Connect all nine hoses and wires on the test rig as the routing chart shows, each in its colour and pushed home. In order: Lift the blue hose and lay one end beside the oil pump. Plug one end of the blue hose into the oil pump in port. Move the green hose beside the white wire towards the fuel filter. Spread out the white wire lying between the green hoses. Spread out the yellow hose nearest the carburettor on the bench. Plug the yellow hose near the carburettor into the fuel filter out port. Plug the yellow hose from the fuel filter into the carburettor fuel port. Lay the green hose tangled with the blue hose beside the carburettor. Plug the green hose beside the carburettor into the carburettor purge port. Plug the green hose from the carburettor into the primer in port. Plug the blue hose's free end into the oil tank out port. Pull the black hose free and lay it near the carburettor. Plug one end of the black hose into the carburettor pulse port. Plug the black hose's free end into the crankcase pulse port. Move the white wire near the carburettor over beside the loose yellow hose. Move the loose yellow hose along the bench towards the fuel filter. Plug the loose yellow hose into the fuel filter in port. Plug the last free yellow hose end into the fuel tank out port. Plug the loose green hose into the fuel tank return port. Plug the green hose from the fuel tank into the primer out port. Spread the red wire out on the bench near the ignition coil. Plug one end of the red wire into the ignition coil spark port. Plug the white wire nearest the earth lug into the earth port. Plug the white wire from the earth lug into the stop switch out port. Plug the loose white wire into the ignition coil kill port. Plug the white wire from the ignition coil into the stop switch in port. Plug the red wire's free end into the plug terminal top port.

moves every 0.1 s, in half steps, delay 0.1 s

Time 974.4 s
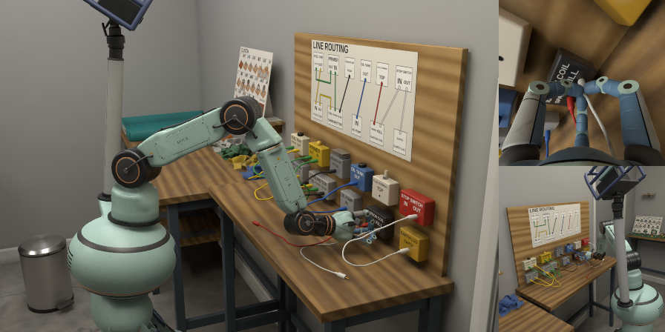C518 R588669617591526533476597491005t500495631i510506633m488507633e491578615

R494496501i492495495m508495495
R494496501t500502499i491495494m508495494
Ri490495494m508496495
R500500500t500503498i492495494m507496496
Rt500504498i491495494m507496496
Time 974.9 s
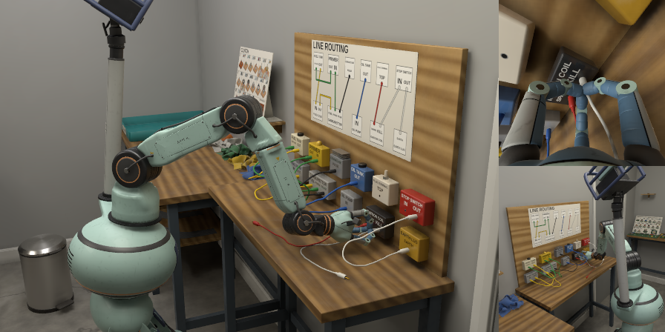C518 R587669617591525533477597491000t500495631i508505632m492505631e491577615

Rt500505497i490494493m507496494
Ri490494492m508495494
Rt500506496i489494491m509495493
R500500500t500505496i489494492
R502500500t500499498i496498495m503499496
R502496500t500489501i506504499m493504500
R498484500t500483503i512507500m488507501
R492470498500500502500i513508501m487508502
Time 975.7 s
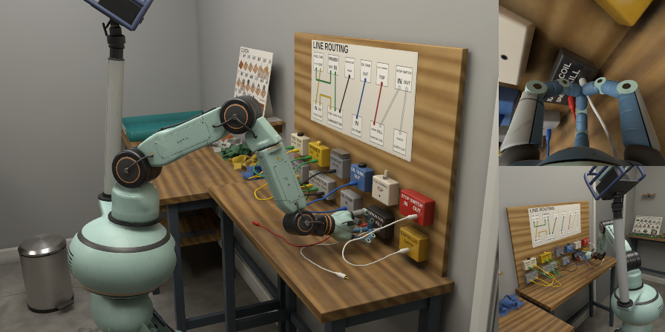C518 R587668617591525533477597491006t500489631i509505631m490506631e491577614

R486462497499500506500t500492501i508505502m489507502
R481460495495500511500m495503501
R473462491493500521500m499500500
R466466488491500529500m502499500
R464470485488500532500
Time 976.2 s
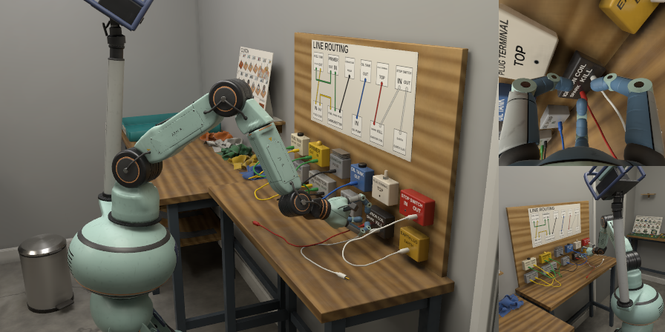C518 R583659616588534532468594488031t500477633i520512633m478513633e484566616

R466474486488500532500
R474480490490500524500
R483484492494500517500
R493492494
R499498498499500504500
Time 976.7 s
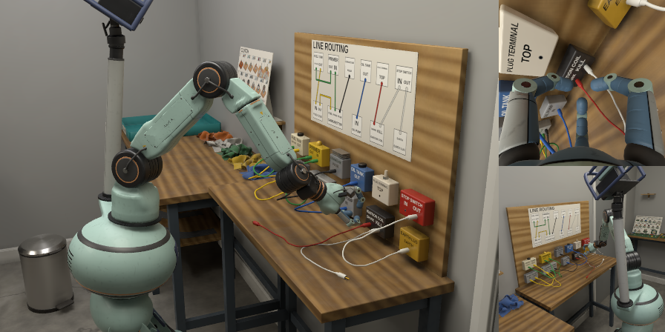C518 R574653612577557528447582481030t500477633i520512633m480512633e474553619

hold
hold
hold
R497502497501504504500t500502500i498499500m502499500
R492502490502508509500t500503498i495497497m504497497
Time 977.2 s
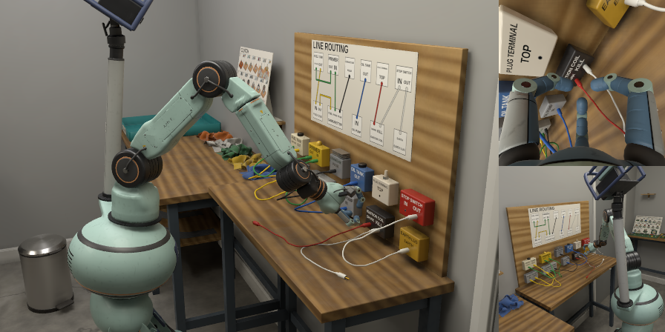C518 R574653612577558528445581481029t500477633i520512633m480512633e473553619

R485504484503514515500t500500499i499499500m501499500
R479508476503520521500t500504497i493496496m506496496
R472510471502526525500t500499501i501500501m499501501
R469508468502530525500t500503499i496497498m504498498
R469506468499534522500t500499502i503502502m497502502
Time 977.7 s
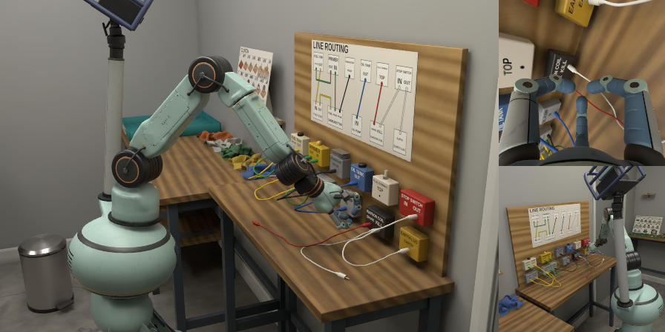C518 R568656606569570516430571494021t500480631i515509631m484509631e470550621

R471506468497536520500
R471506468496536516500
R469504468495536513500
R468502470496536509500
R470504470494536507500
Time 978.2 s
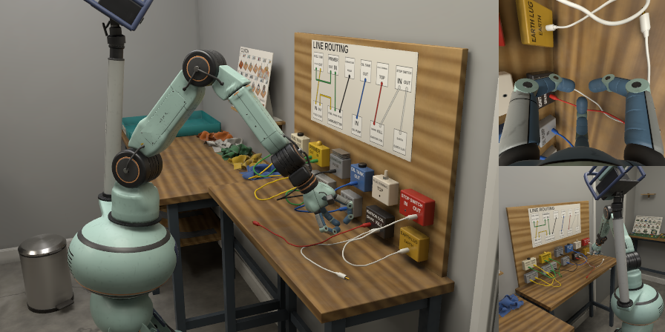C518 R560657596560580493422560518025t500480633i517510632m482510632e466546624

R469508468493536502500
R469510468492536500500
R467518467492534498500
R467522467493534496500
R470524472493530494500
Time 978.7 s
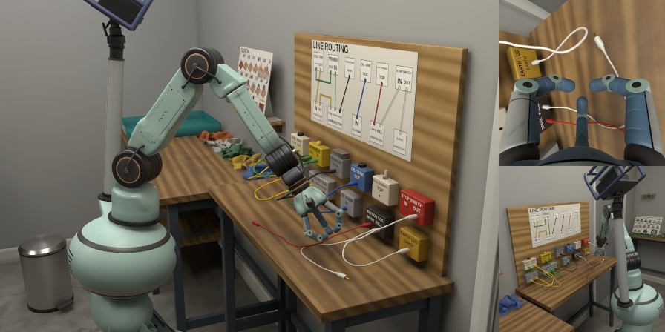C518 R551660586553579470431561539025t500480633i517510632m482511632e465544626

R475524475495524495500
R482520481497518495500
R488514489499512496500
R493508496
hold
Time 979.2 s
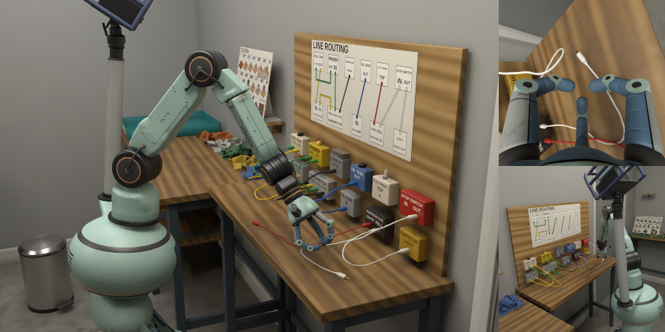C518 R546664581550576459442565549025t500480633i517510632m482511632e467546626

hold
R500500500
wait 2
R507506489500502500500
R515512479500506500500
R526520467500510500500
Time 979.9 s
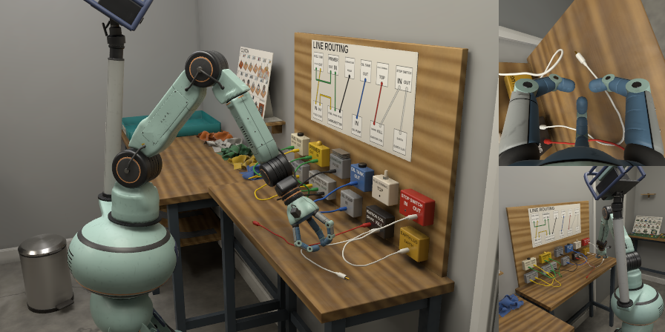C518 R546664581550576458442565549025t500480633i517510632m482511632e468547625

R533524458498514500500
R536528453498514500500
R536530455500514500500
R529532466500510500500
R520534478498506500500
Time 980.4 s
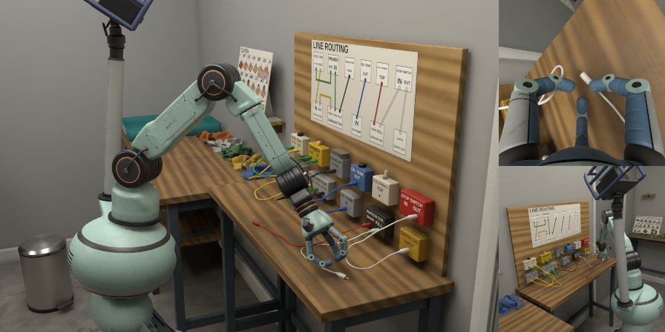C518 R554671570545576453447565554025t500480633i517510632m482511632e477556620

R509530490
R502522499500502498500
R500512500
hold
hold
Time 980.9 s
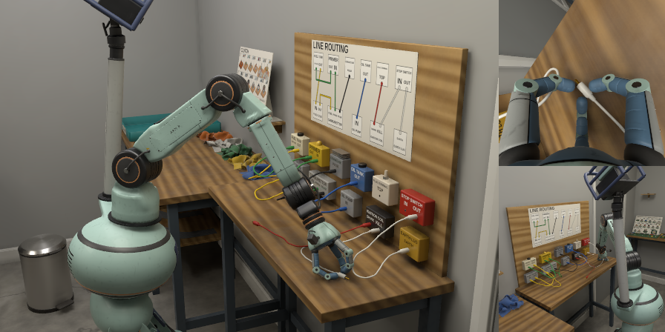C518 R557679566543575451451566557025t500480633i517510632m482510632e482562618

hold
Ri501500500
Rm501500501
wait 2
R501504502500498500500
R501508504500496500500
R499508504500496500500m500501500
Ri499502501
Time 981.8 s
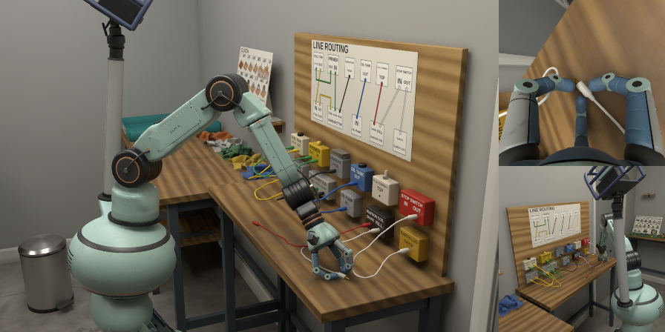C518 R557679566544575451449566556024t500480633i519508632m483508633e482562618

R502506500i499503501m500504500
Rt500505500i495500501m505500500
hold
Rt500505500
Rt500504500i494500500m505499500
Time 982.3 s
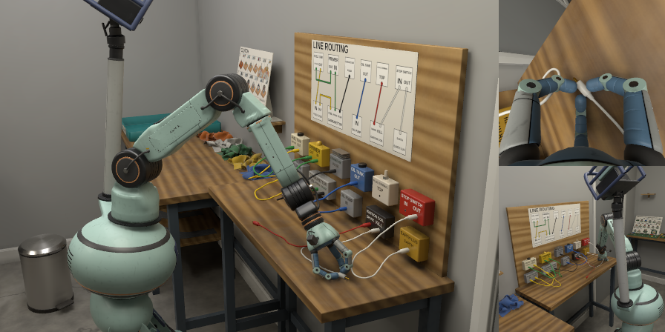C518 R557679567544576452449565556016t500484633i516506633m486506632e482562618

Rt500504500i495500500
Rt500500499i498501500m501501500
Rt500503498i494499497m505499497
Rt500506496i490497493m510496494
Rt500509495i487495491m513495492
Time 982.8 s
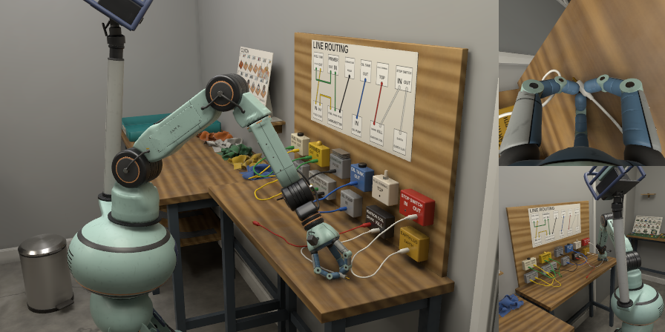C518 R557679567544576452449565556010t500488631i513505632m488505632e482562618

hold
hold
Rt500504499i486495491m513495491
R500504498497500497500
R500502498489500493500
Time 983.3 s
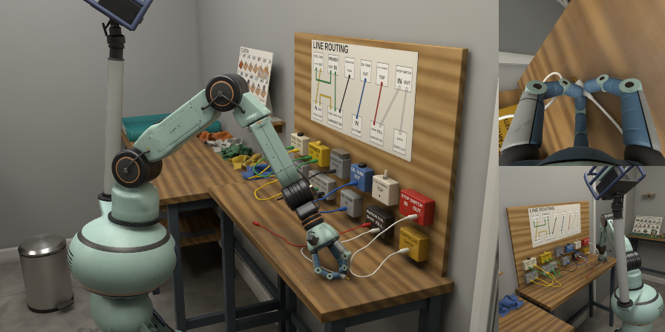C518 R557679567544575451449566556006t500493628i513505633m488504633e482562618

R500500498486500488500
R502500500485500484500
R502498500483500484500t500502500i488495491m512496492
R502496500481500483500i489496492m511497493
R502494500485500486500t500500501i489496493m511498494
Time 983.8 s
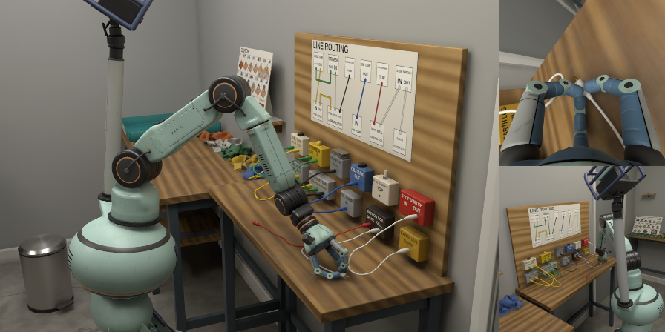C518 R557678566551565443456576547005t500494628i512505634m488503633e483564620

R502490500494500492500i490496493m510498494
R500484500500500498500t500499502i491497494m509499495
R498478500503500503500i492497495m508499496
R500474498505500505500t500498502m507500496
R500478498507500506500t500498502i493498496
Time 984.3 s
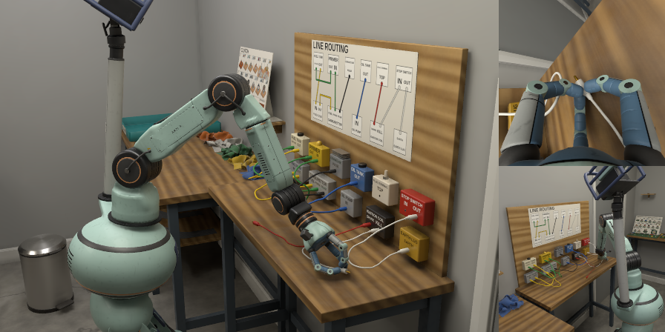C518 R557674566554559440460580544006t500493629i512505634m488503633e483563621

R502482500507500506500t500498502i494498496m506501497
R502488500t500498502i494499497
Ri495499497m505501498
R500498500
Rt500499501
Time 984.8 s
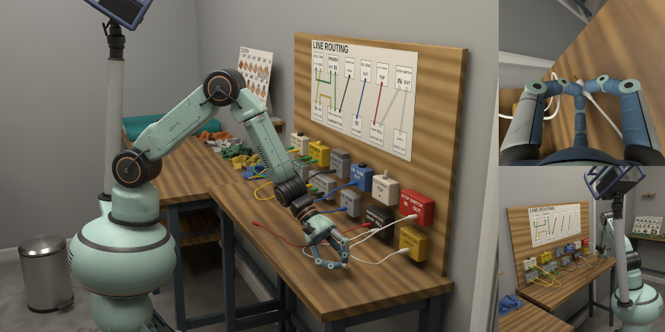C518 R557671566552563443457578546007t500491631i512505634m488503633e480559621

Ri496499498m504501498
hold
Ri496500498
R497500497500506500500
R491502494501514502500
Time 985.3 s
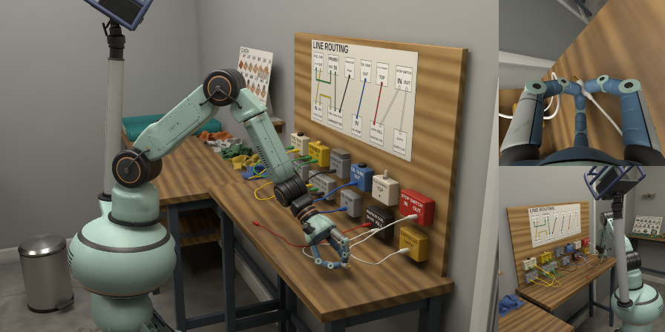C518 R557671566552563442458578547008t500490632i512506634m488504634e480559621

R485504492505522503500
R480504491507530506500
R476504490509534506500
R476504488509536504500
R477506486509536504500
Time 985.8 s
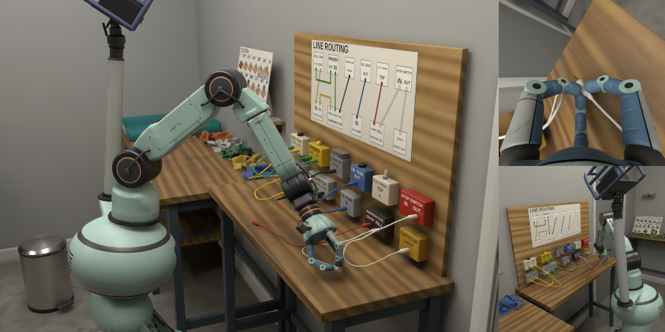C518 R552672564536568436467574559008t500490632i512506634m488504634e481560622

R474506488509536504500
R476510490509534504500
R478520490509530504500
R483526492508522502500
R491528496504512501500
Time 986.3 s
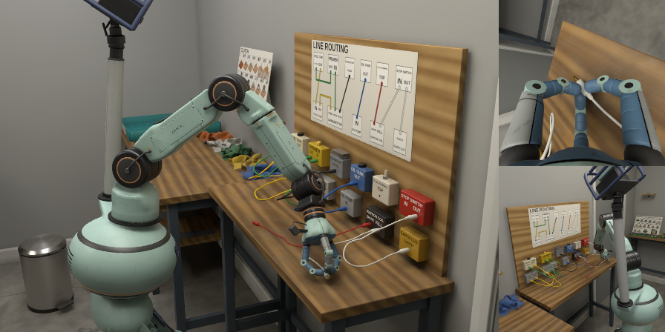C518 R545675561512575435486566573008t500490632i512506634m488504634e483563621

R496522499500506500500
hold
hold
R500500500
hold
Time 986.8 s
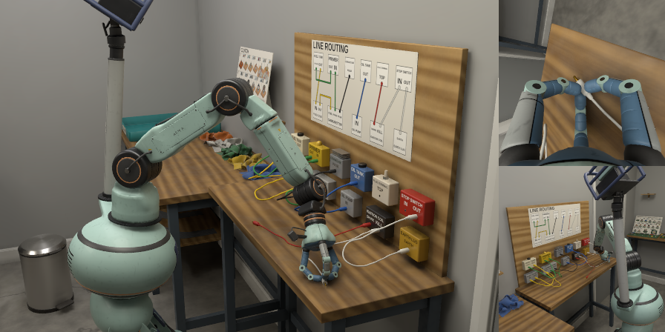C518 R544679560509575435490566574008t500490632i512506634m488504634e485566621

hold
Rt500499500i497499498m503501498
Rt500495501i500501499m499503499
Rt500491501i504504499m495505499
Rt500491500i506504499m494505499
Rt500494500i506504499m495504500
Ri505504500m496503500
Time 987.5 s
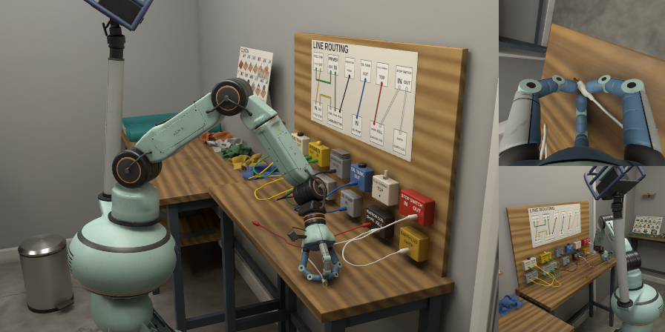C518 R544679560509575435490566574018t500482633i514508632m485508632e485566620

Ri504503500m497503500
hold
R500496500i502503501m499503501
R500486500
R502474507i500500501m500500501
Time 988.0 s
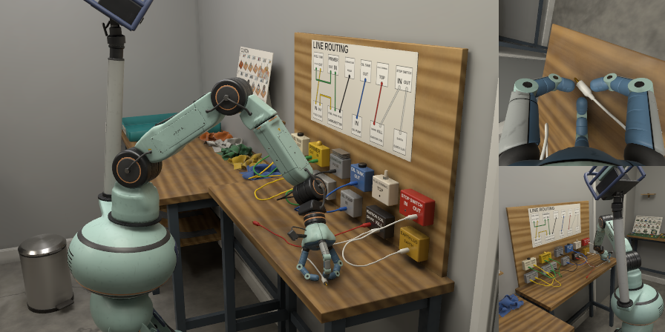C518 R544678560509575435489566574028t500480633i520512632m481512632e485565621

R504468517i498499500m501499500
R505466530i498498500m501498500
R505470540
R505470547
R505470547
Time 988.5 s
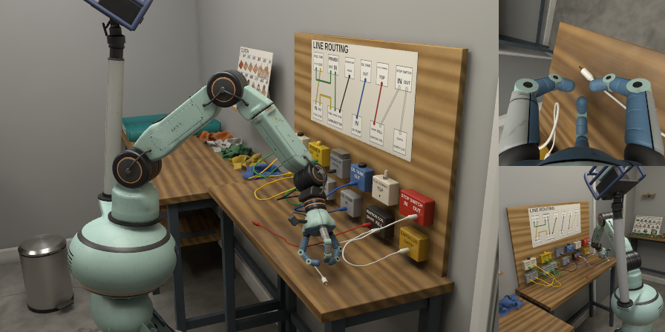C518 R545670568509575435490566574025t500480633i518511633m482510633e482560625

R507474541
R505482532
R504488519
R502494509
hold
